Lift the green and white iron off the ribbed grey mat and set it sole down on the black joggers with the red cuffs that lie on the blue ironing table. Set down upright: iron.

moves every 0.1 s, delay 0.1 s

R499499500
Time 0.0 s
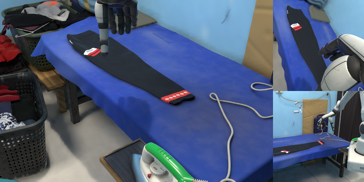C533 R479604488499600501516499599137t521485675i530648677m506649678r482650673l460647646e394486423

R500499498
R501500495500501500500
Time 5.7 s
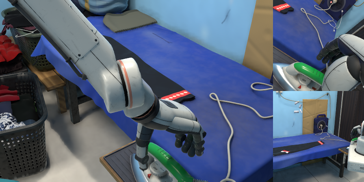C533 R515638394500600502581499559095t522509677i529624678m506625678r483624673l461625655e417503392

R499503500t500504500i500496500m500495500
Ri500499500m500499500
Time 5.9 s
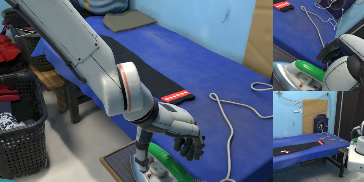C533 R515640394499600502581500558089t522512677i529622678m506622678r483620673l461622655e417503392

R499500501t500511500i500495500m500497500
Rt500501500i501498500m500498500
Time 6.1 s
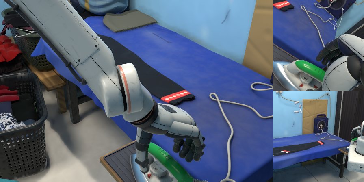C533 R515640393499600502581499558085t522514677i529620678m506620678r483619673l461622655e417504392

Rt500507500i500496500m500497500
Rt500501500i500498500m500497500r500497500l500495500
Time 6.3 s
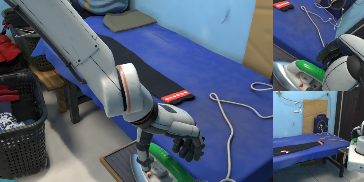C533 R515640394500600502581499558078t522519677i529617678m506619678r483619673l461622655e417504392

Rt500504500i500495500m500495500r500495500l500493500
Rt500503500i500495500m500495500r500495500l500494500
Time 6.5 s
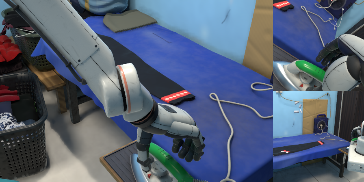C533 R515640394500600501581499558075t522520677i530616678m506617678r483618673l461621655e417504392

Rt500503500i500495500m500495500r500495500l500494500
Rt500503500i500495500m500495500r500495500l500493500
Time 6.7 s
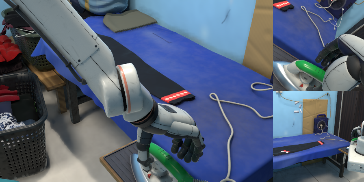C533 R515640394500600501581499558071t522522677i530613678m506614678r483614673l461615655e417504392

Rt500503500i500495500m500495500r500495500l500493500
Rt500503500i500495500m500495500r500495500l500494500
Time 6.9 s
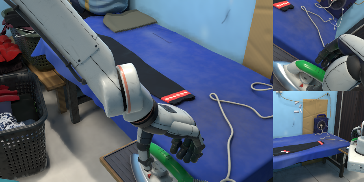C533 R515640394500600501581499558066t522523677i530610678m506611678r483612673l461612655e417504392

Rt500504500i500494500m500495500r500495500l500494500
Rt500504500i500494500m500495500r500495500l500494500
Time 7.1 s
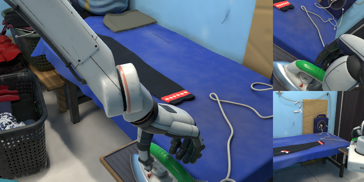C533 R515640394500600501581499558061t522525677i530607678m506608678r483609673l461608655e417504392

Rt500504500i500494500m500495500r500495500l500494500
Rt500504500i500494500m500495500r500495500l500495500
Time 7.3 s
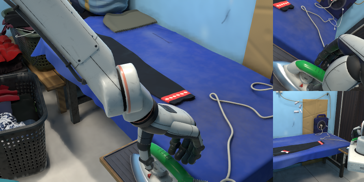C533 R515640394500600501581499558055t522527677i530603678m506604678r483605673l461604655e417504392

Rt499504500i500494500m500495500r500495500l500495500
Rt499504500i500494500m500495500r500495500l500495500
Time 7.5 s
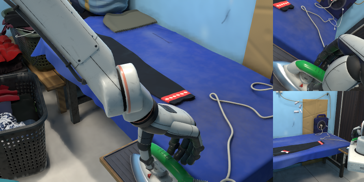C533 R515640394500600501581499558050t522530677i530600678m506601678r483602673l461600655e417504392

Rt500505500i500494500m500495500r500495500l500495500
Rt500505500i500494500m500495500r500495500l500495500
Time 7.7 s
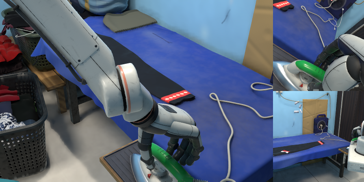C533 R515640394500600501581499558044t521532677i530596678m506598678r483599673l461597655e417504392

Rt500505500i500494500m500495500r500495500l500496500
Rt500505500i500494500m499495500r500495500l500496500
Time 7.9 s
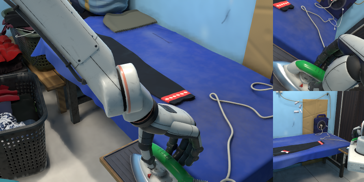C533 R515640394500600501581499558038t521535677i530592678m506595678r483596673l461594655e417504392

Rt500505500i500499500m499495500r500495500l500496500
R499499500t500505500i500500499m500495500r500495500l500496500
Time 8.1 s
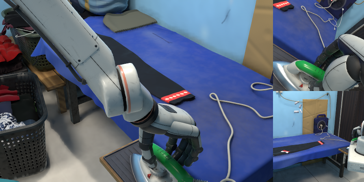C533 R515640394500600502581499558032t521538677i530590679m506592678r483593673l461592655e417504392

Rt500505500m500499500r500495500l500496500
Rt500506499i500493499m500498499r500499500
